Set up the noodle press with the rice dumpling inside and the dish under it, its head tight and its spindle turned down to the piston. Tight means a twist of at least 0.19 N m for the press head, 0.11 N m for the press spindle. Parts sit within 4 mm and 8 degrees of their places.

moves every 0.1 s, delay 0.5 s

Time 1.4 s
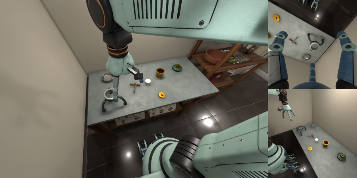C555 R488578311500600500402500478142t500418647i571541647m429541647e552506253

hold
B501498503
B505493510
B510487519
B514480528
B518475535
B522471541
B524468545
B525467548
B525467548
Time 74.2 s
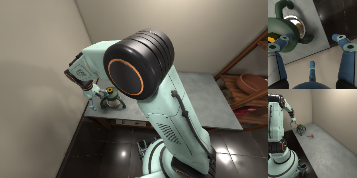C555 R435635323502600501414502448121t500430646i559534647m441534647e500531285

R547502500499484502500t500502500
R547503481499484501500
R541504467499484500500t500499500
R524505456499485500500t500499500
R505505452499485500500
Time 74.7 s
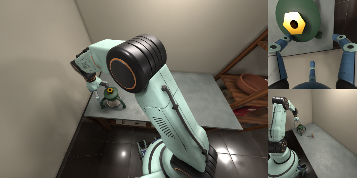C555 R443635337501600501432501427119t500434647i559534647m441534647e504532290

R487503459498485500500
R475502471498485500500t500507501
R469502490498484500500t500508502
R469503508498484500500t500507501
R477502525498484501500t500506501
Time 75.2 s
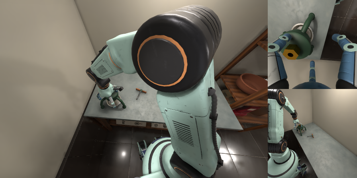C555 R458636319500600502456502410123t500427646i559534647m441534647e515520280

R488502536498484501500
R508503540498484501500
R525504538499484500500t500500501
R534504527499487500500
R532503516499490500500t500497500
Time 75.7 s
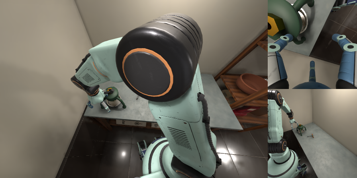C555 R445636317501600502483502402119t500434647i559534647m441534647e507525281

R519499510498494500500t500495500
R507495508t500495499
R500498512
R498505515500500500500
R498512511
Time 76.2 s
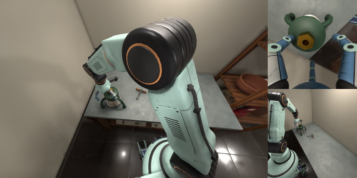C555 R456636333500600501507501400117t500437647i559534647m441534647e512525287

R499516504
R499512500
R500506498
hold
R500501500
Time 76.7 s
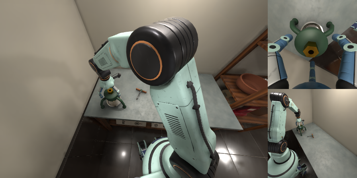C555 R457637339500600500509500400120t500432647i559534647m441534647e511528290

hold
R500501500
hold
hold
hold
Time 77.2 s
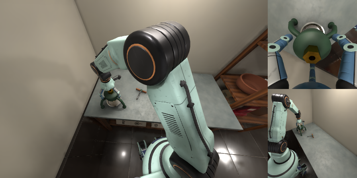C555 R457641339500600500509500400120t500432647i559534647m441534647e510529291

Rt500513500i490495500m509495500
hold
Rt500510500i490495500m509495500
Rt500494500i496498500m503498500
Rt500496500
Rt500503501i491494500m509495500
Rt500511500i483490499m517491499
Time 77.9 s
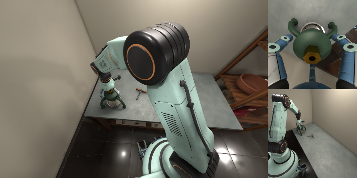C555 R457641339500600500509500400108t500439647i554531647m446531647e510529291

Rt500512500i481489499m518490499
hold
hold
R500500501500507500500m518491499
R500500501500520500500
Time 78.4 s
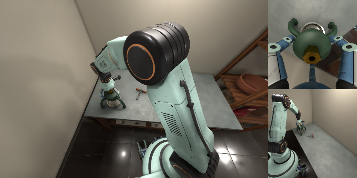C555 R457641339500600500509500400101t500439647i550529647m450528647e510529291

R500500501500534500500i481490499
R500500501500546500500
R500500501500552500500
R500500501500554500500
R500500501500556500500
R501500500500555500500
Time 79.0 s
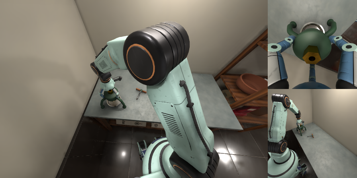C555 R457641339500600500481500402100t500441647i550528647m451528647e510529291

R501500500500550500500i480493499m516489499
R501500500500542500500i477499499m512482499
R501500501500530500500i476503499m508476499
R502500501500515500500i478503499m506472499
R502500502500506500500i477505498m507473498
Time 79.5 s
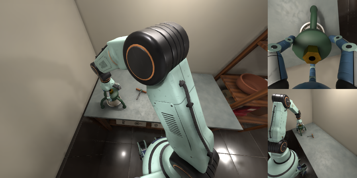C555 R457641339500600500408500462100t500441647i552523647m454534647e510529291

Ri479499498
hold
Rt500505500i490498500m507492500
R502500501t500501500i500499500m500501500
Rt500498500i502501500m498501500
